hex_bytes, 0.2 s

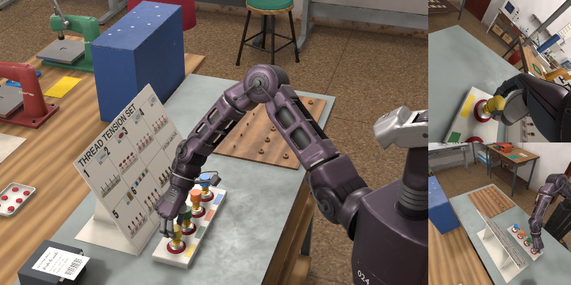R -115 1047 1136, 0 100 0, -57 0 -82, 21, tips 8 21 104, 20 55 105, 6 55 105, -8 33 49, -18 33 44. Base. Camera 1127, -1 57 82, 100 2 0

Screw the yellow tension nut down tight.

8037F57FE807805B8FEE980D7D981880380A80C7F98128108008008007FB80D7F3800800800
